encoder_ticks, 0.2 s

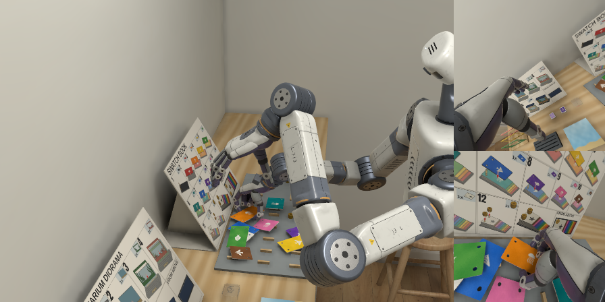R joints 23 30 -28 101 10 -80 64, 592 -248 17, 9 16 -98, 85 -52 0, 36, tips 15 11 117, 16 79 116, 6 44 67, -10 40 59, -21 40 54. L joints 81 45 -36 111 65 -115 46, 518 248 413, 0 0 -100, -100 0 0, 96, tips 15 12 123, 21 -106 124, 4 -106 125, -13 -107 122, -28 -104 102. Torso joints 697. Base. Camera 329 1364 1015, 18 -89 -42, -98 -19 -2
2314,2394,1728,3200,2167,1134,2781,36,15,11,117,16,79,116,6,44,67,-10,40,59,-21,40,54,2970,2565,1636,3315,2792,739,2566,96,15,12,123,21,-106,124,4,-106,125,-13,-107,122,-28,-104,102,697,0,0,2048

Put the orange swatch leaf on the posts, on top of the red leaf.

2314,2394,1728,3200,2165,1135,2781,21,15,18,117,16,74,114,6,44,64,-10,41,57,-21,41,52,2970,2564,1635,3314,2791,739,2566,96,15,12,123,21,-106,124,4,-106,125,-13,-107,122,-28,-104,102,697,0,0,2048
